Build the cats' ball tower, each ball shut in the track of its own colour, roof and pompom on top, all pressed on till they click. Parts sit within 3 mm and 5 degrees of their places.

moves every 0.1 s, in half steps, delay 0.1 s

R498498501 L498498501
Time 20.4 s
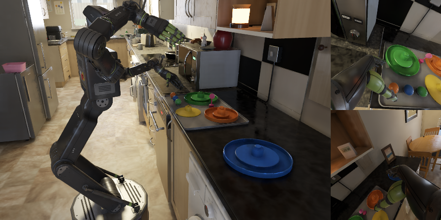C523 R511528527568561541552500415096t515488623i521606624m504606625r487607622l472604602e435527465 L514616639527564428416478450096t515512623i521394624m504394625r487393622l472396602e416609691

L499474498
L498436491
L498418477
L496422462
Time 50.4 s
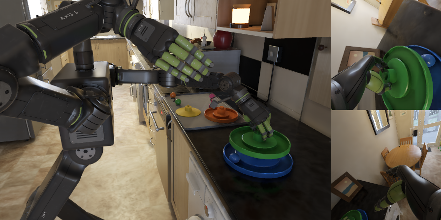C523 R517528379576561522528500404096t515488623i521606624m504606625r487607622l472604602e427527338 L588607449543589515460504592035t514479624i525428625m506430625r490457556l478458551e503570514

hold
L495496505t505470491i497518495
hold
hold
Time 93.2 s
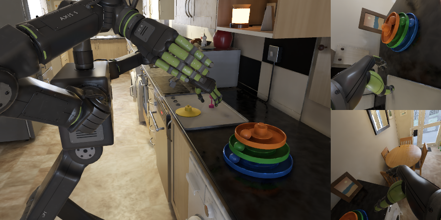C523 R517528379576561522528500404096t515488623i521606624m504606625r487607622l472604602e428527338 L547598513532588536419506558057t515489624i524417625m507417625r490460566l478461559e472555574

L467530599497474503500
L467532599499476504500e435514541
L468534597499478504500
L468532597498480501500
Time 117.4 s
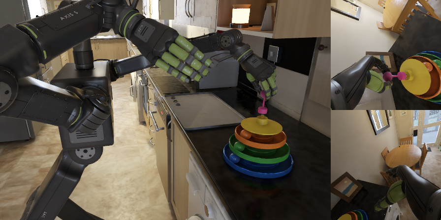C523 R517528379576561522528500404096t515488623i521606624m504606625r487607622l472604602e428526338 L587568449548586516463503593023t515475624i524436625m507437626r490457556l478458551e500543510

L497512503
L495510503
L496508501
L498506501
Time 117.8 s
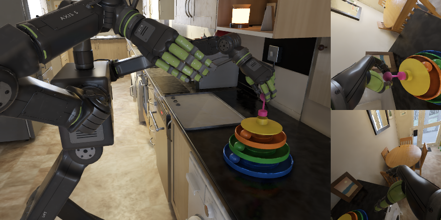C523 R517528379576561522528500404096t515488623i521606624m504606625r487607622l472604602e428526338 L586571449549586516463504593023t515475624i524436625m507437626r490457556l478458551e500545513

L498504501
L498502501
hold
hold
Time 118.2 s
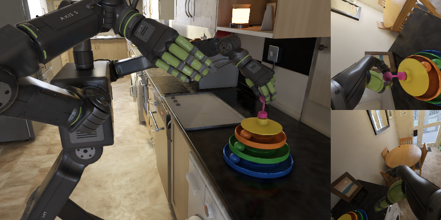C523 R517528379576561522528500404096t515488623i521606624m504606625r487607622l472604602e428526338 L587572449549586516463504593023t515475624i524436625m507437626r490457556l478458551e500546513

hold
L496502501
L496508501
L498508501t503478493m499512495
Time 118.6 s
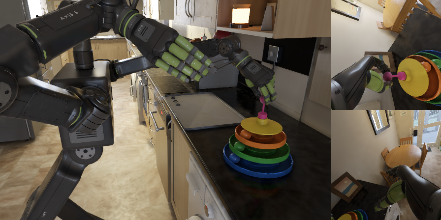C523 R517528379576561522528500404096t515488623i521606624m504606625r487607622l472604602e428526338 L587573449549586516463505593023t515475624i524436625m507437626r490457556l478458551e500546513

L498508501t504476493i498511496
L496510501t504473491i498513495m499514494
L496512501t505470490i498514495m499515493
Lt505469489m499516493
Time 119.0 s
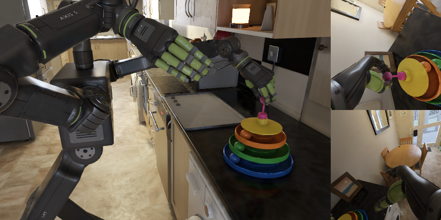C523 R517528379576561522528500404096t515488623i521606624m504606625r487607622l472604602e428526338 L587573449550585516463505593022t514474624i524437625m505437626r490457556l478458551e501546513

Lt506469489i498514495
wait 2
L498506501
L498500501
L496496501
L496494501
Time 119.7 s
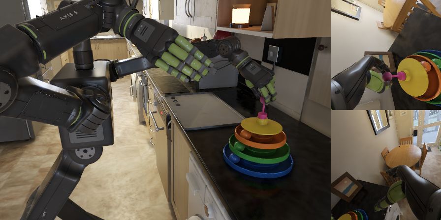C523 R517528379576561522528500404096t515488623i521606624m504606625r487607622l472604602e428527338 L587573449549586516463504593022t515474624i524437625m505438626r490457556l478458551e501546513

L496494501
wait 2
L496496501t503484496i499508498m500508497
L496498501t500499500i500501500m500501500
Lt500502500i500498500m500498500
L495494503t500504500i500496500m500496500
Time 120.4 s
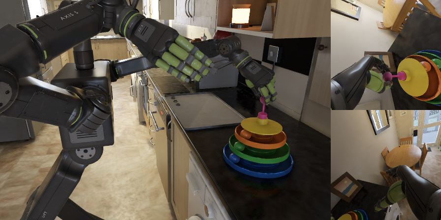C523 R517528379576561522528500404096t515488623i521606624m504606625r487607622l472604602e427527338 L587573449549586516463504593025t514476625i524436625m505437626r490457556l478458551e501546513

L495490503t501509499i500489499m500487499r500501502l500501501
L496486501t501520500i500477500m500479499r500502506l501503503
L484476498t500519500i500477500m501476499r500501504l501502505
L469464494t500512500i500485500m501484499r500503504l501501503e492470508
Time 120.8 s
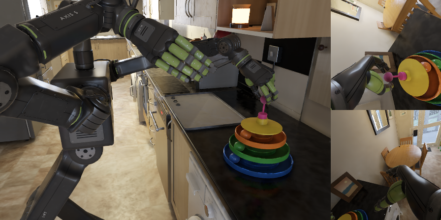C523 R517528379576561522528500404096t515488623i521606624m504606625r487607622l472604602e428526338 L586571449549586516463504593055t515490625i524419625m505420626r490459559l478460553e500545513

L447456488m501493500r500501505l500500502
L430458483l500500502
L421466479
L419472478r500500502l501500502
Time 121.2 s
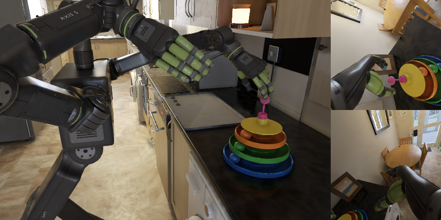C523 R517528379576561522528500404096t515488623i521606624m504606625r487607622l472604602e428526338 L574563445550585515463505593073t515497624i524409625m506409625r490460564l478461557e497537519

L430480481500498500500e484468512
L446486485r500500501l500500502e486472507
L471494494l500500502e493486502
hold
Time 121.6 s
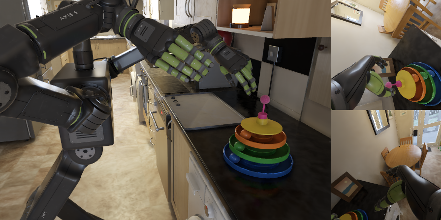C523 R517528379576561522528500404096t515488623i521606624m504606625r487607622l472604602e428527338 L560559441550585516462505593073t515498624i524409625m506409625r490460566l478461559e494531522

hold
hold
L498498501
hold
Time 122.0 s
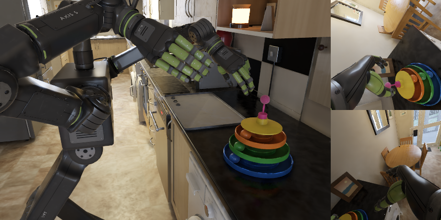C523 R517528379576561522528500404096t515488623i521606624m504606625r487607622l472604602e428526338 L560559441549586516462505593073t515498624i524409625m506409625r490460566l478461560e494531522

hold
L496496499
hold
L498498501
hold
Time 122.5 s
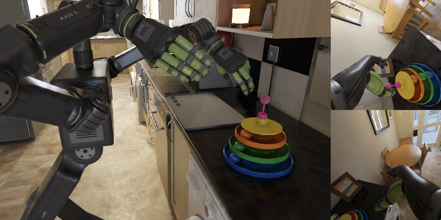C523 R517528379576561522528500404096t515488623i521606624m504606625r487607622l472604602e428526338 L560559440549586516462505593073t515498624i524409625m506409625r490460566l478461560e494531521

hold
hold
hold
hold
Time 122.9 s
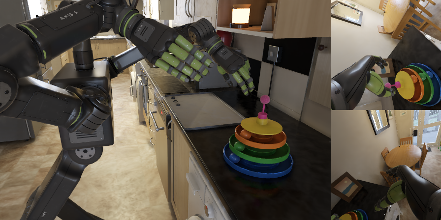C523 R517528379576561522528500404096t515488623i521606624m504606625r487607622l472604602e428526338 L560559440549586516462505593073t515498624i524409625m506409625r490460566l478461560e494531521

hold
hold
hold
hold
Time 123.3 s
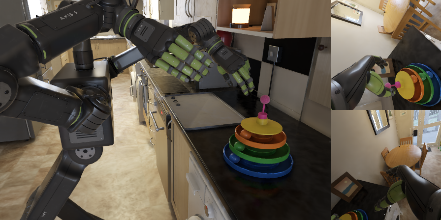C523 R517528379576561522528500404096t515488623i521606624m504606625r487607622l472604602e428526338 L560559440549586516462505593073t515498624i524409625m506409625r490460566l478461560e494531521

done
